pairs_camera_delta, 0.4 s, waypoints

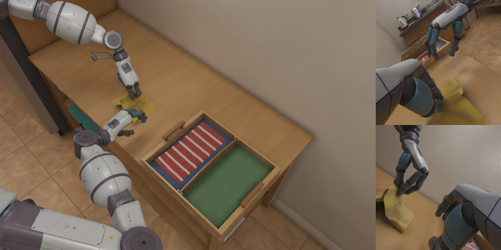R -220 1 1271, 41 16 90, 58 -81 -12, 50, tips 21 23 153, 30 93 155, 6 94 154. L -254 -137 1377, 4 62 79, -61 -61 51, 0, tips 18 -47 154, 27 -63 155, 5 -62 155. Base. Camera 1114, -1 -59 -81

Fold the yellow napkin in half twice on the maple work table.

R: grip=+1 thumb thumb_x=+0 thumb_y=+0 thumb_z=+0 index index_x=+0 index_y=-1 index_z=+0 middle middle_x=+0 middle_y=+0 middle_z=+0 | L: position x=-1 y=-7 z=-8 thumb thumb_x=+6 thumb_y=-28 thumb_z=-10 index index_x=+2 index_y=+19 index_z=-7 middle middle_x=+1 middle_y=+9 middle_z=-5 | base forward=+0 left=+0 turn_left=+0.0
